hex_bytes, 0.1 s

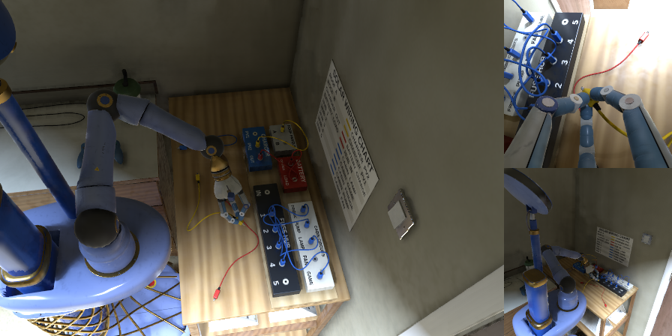R 6 1196 616, 34 77 -54, -89 45 8, 5, tips 0 -6 143, 13 4 146, -11 4 146. Base. Camera 2098, 3 83 56, 100 -4 0

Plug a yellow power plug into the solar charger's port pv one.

76A7D078682A7BF669FFF800800800800800800800800800800800800
